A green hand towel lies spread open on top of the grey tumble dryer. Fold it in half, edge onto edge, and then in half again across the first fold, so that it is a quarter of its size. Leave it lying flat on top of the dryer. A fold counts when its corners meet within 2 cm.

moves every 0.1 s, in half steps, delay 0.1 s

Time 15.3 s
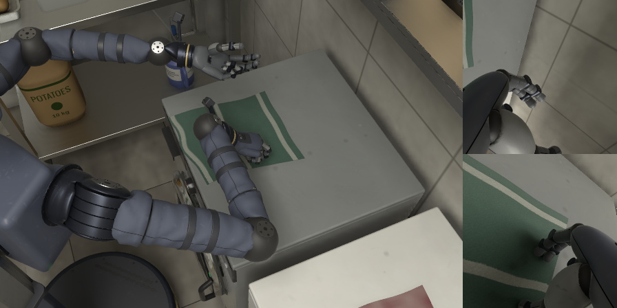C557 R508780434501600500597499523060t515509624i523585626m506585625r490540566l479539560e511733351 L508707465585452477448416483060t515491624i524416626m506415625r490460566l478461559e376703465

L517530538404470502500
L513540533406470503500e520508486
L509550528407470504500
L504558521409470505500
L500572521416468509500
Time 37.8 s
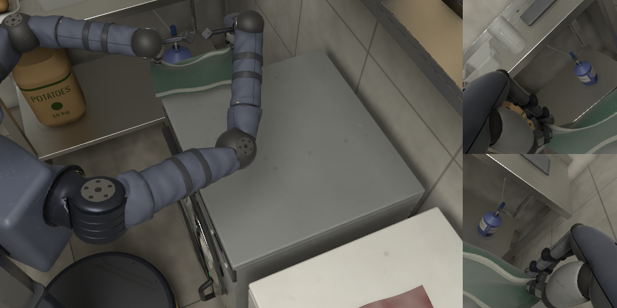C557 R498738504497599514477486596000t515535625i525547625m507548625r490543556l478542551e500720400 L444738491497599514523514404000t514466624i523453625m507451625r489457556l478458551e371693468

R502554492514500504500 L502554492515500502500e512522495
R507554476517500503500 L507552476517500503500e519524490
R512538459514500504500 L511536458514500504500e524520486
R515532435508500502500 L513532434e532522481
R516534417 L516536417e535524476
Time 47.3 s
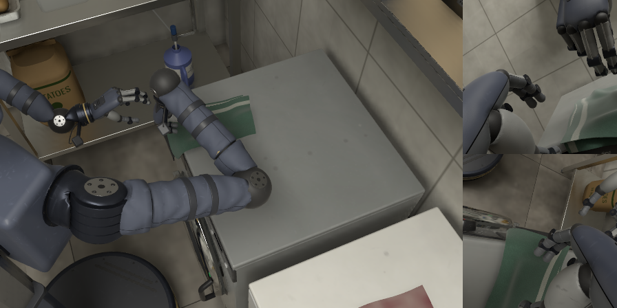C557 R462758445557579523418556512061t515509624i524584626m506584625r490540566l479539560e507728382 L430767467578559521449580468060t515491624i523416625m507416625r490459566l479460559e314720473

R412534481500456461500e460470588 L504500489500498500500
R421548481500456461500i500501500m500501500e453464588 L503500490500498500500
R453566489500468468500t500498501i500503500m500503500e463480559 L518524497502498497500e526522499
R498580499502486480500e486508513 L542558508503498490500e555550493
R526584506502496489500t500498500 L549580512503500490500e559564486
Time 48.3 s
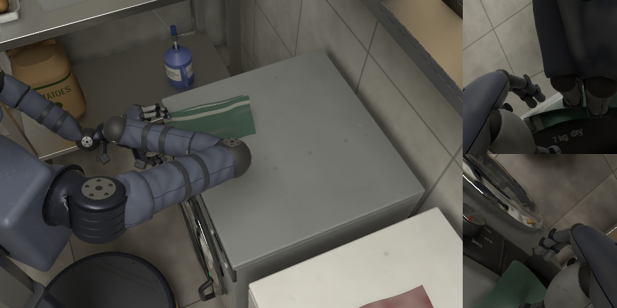C557 R451785445571550549450585485066t515506624i524587626m507587625r490540566l479539560e499727398 L444786468582553523455584469060t515491624i523416625m507416625r490459566l479460559e331736469

R548496514t500506500i500495500m500495500 L536496509t500494500i500505500m500505500
L511494504
R497494501t500505500m500495500 L496494500t500499500i500505500m500505500
R496494500t500504500i500501500m500495500 L495494501i500505500m500505500
R497496498t500504500m500495500 L497496501i500505500m500505500
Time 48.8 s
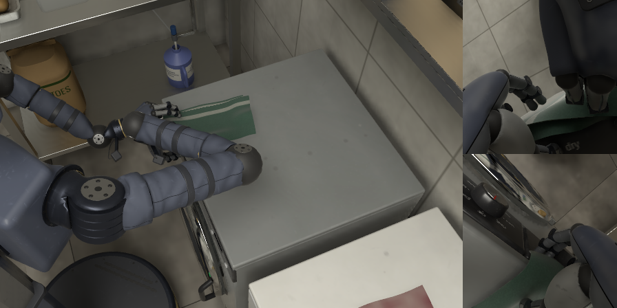C557 R460784447570551550449585485057t515512624i524584625m506583626r490540566l479539560e504724393 L451785470581553524455584469051t515487624i523421625m507421625r490459566l479460559e337736469

Rt500504500m500495500 L497494498t500501500i500505500m500505500
R497496498t500504500m500495500 L495494497i500504500m500505500
R494494499t500504500m500499500 L494494499i500504500m500505500
R494494499 L496494500i500504500m500505500
Rt500503500 L496494500i500504500m500505500
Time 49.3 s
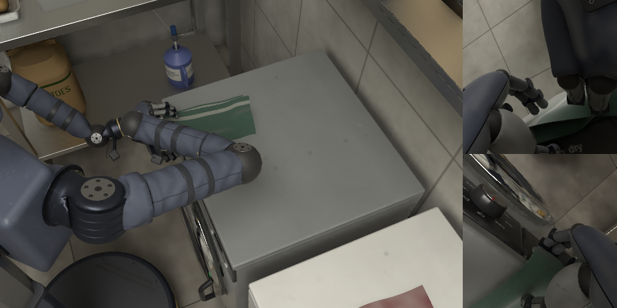C557 R459783447570551549449585485049t515517624i524587625m506576626r490540566l479539560e503724393 L449783470581553524455584469045t515488624i523428625m507428625r490459566l479460559e335735469

R497496498t500503500 L497496498i500504500m500505500
R494496499t500503500 L497496498i500504500m500505500
R494496499t500503500 L497494498i500504500m500505500
R497496498t500503500 L496494500i500504500m500505500
R497496498t500503500 L496496500i500504500m500505500
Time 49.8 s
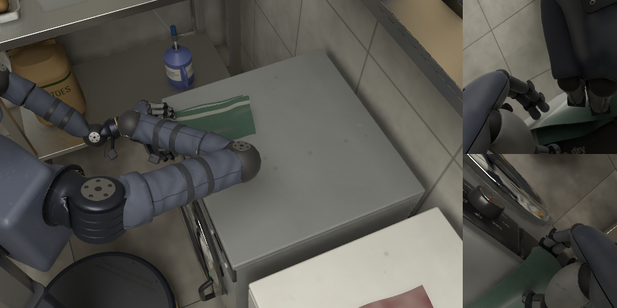C557 R458782447570551550449585485046t515522624i524587625m506578626r490540566l479539560e503724394 L448782469581553524455584469038t515488624i523434625m506436625r490459566l479460559e334734470

R497496498t500503500 L497496498i500504500m500505500
R496496500 L495494497i500504500m500505500
R496496500t500503500 L494494499i500504500m500505500
R497496498 Li500504500m500505500
R497496498t500503500 L500498500i500505500m500505500
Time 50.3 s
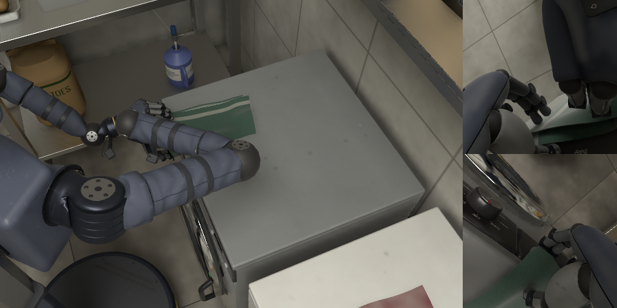C557 R457781446570551550449585485042t515525624i524587625m506578626r490540566l479539560e503724395 L447781469581553524455584469032t515489624i523440625m507444625r490459566l479460559e332734470

R498496499 Li500505500m500505500
Rt499502500 Li500505500m500505500
Rt499502500 Li500505500m500505500
Rt500503500 Li500505500
Li500505499
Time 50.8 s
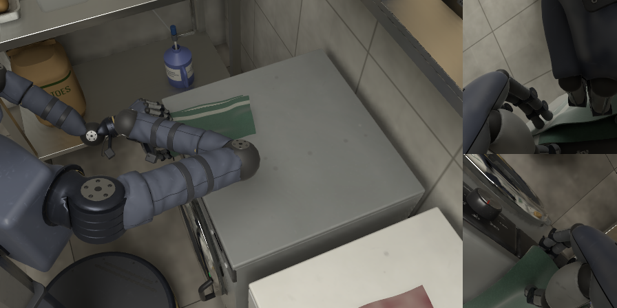C557 R456780446570551549449585485039t515529624i524587625m506578626r490540566l479539560e502723395 L447780469581553524455584469025t515489624i524447626m507450626r490459566l479460559e332733470

Rt500503500 Lt500495500i500504499
Lt501487499i499502499m499505497r500500499
Rt500502500 Lt501482498i499504498m499508496r500500497l500500498
Rt500502500 Lt501481497i498506498m498510495
Rt500502500 Lt501486498i498507498r500500497l501500497
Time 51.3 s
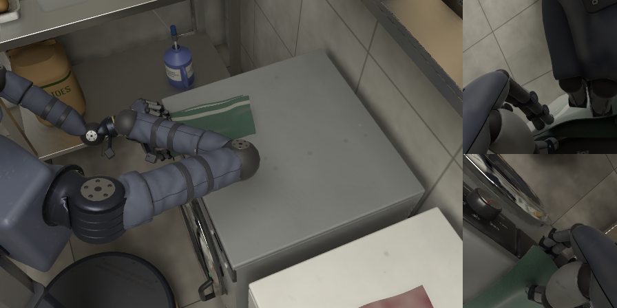C557 R456780446570551549449585485035t515532624i524587625m506578626r490540566l479539560e502723395 L447780469582553524455584469014t515481624i523452625m507451626r490459566l479460559e332733470

Rt500502500 Lt501489498r500500497
Rt500502500 Li499506498l501499498
Rt500502500 Lt502489498r500500497l500500498
Rt500502500 Li499505498l500500498
Rt500502500 Lt502488498r500499497l500500498
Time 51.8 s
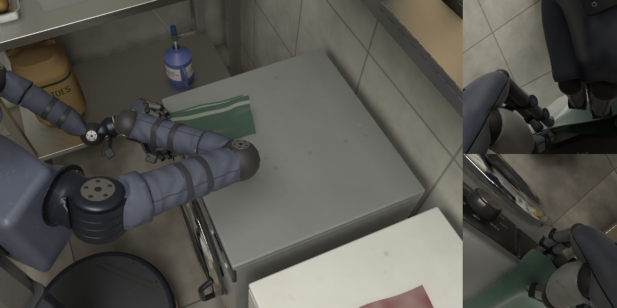C557 R456780446570551549449585485032t515535624i524587625m506578626r490540566l479539560e502723395 L447780469582553524455584469003t514472623i523455624m504453625r490459561l479460555e332733470

Rt500502500 L497504501r500499497l500499498
R497498501t500503500 Ll500499498
L497504501t502488497r500499498
Rt499503500 Lr500499498l500499499
Rt499503500 Ll500499499
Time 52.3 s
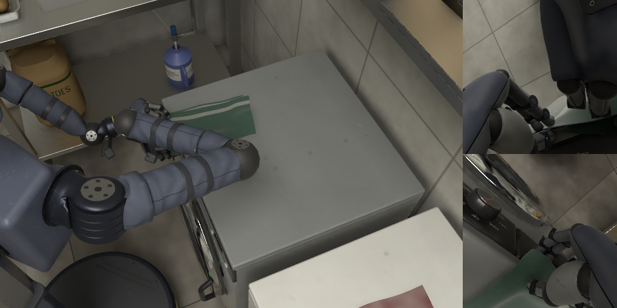C557 R456780446570551549449585485029t516538624i524587625m506578626r490540566l479539560e502723395 L447780469582553524455584469002t514471624i523455624m504453626r490459558l478459552e332733470

Lr500499499
Rt500503500
Rt500505500
Rt500505500 L497504501
hold
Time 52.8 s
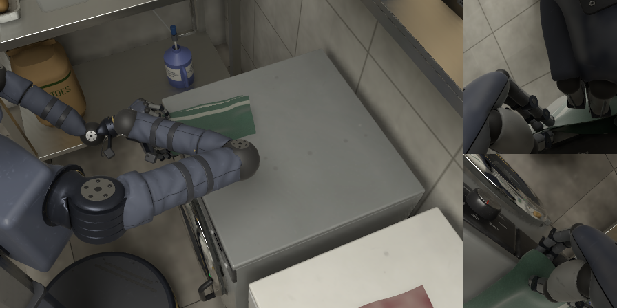C557 R456780446570551550449585485026t515542625i524587625m506578626r490540566l479539560e502723395 L447780469582553524455584469002t514471624i523455624m504453626r490457556l478458551e332733470

Rt500503500
Rt501502499i500496500m500495499
Rt501503499i500495500r500500499l500500499
Rt500488502i500498500m500501500
Rt499469503i500505500m500512501r500501500l500499500
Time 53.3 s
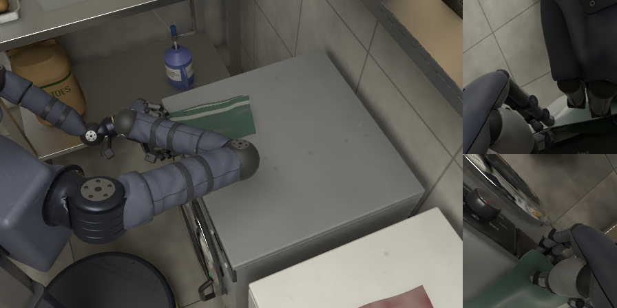C557 R456780446570551550449585485017t515548624i524584625m506575625r490540566l479539560e502723395 L447780469582553524455584469002t514471624i523455624m504453626r490457556l478458551e332733470

Rt500459501i500508500m500517501r500500501l500500501
Rm500513500
Rt500480497
hold
hold
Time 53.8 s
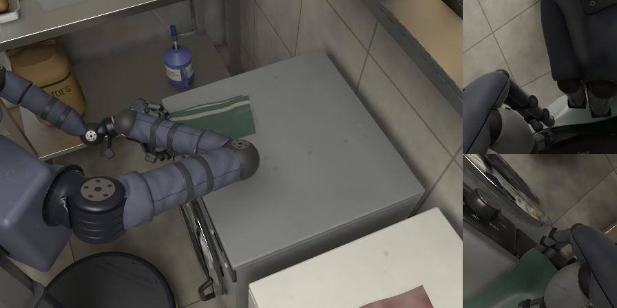C557 R456780446570551549449585485069t515507626i524591625m507591626r490540566l478539560e502723395 L447780469582553524455584469002t514471624i523455624m504453626r490457556l478458551e332733470

R500502500
R497510501
R495518501
R498522503
R507522504
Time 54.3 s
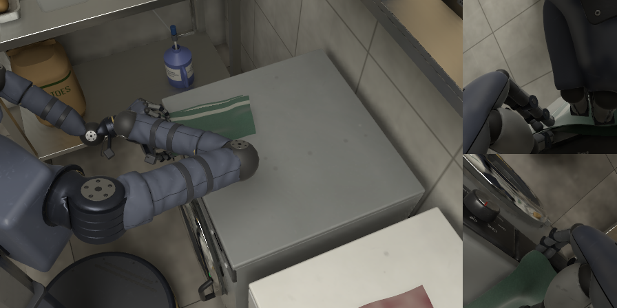C557 R455782446570551549449585485074t515503624i524591625m507591626r490540566l478539560e502725396 L447780469582553524455584469002t514471624i523455624m504453626r490457556l478458551e332733470

R516516505
R521508508
R520502509
R517496507
R511492504
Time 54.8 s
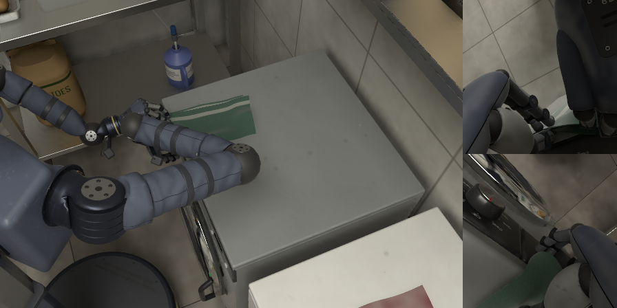C557 R459786448571551549449585485074t515502624i524591625m507591626r490540566l478539560e503725394 L447780469582553524455584469002t514471624i523455624m504453626r490457556l478458551e332733470

R505486503
R502478501
R502472501
R502468501i500499500
R500468500
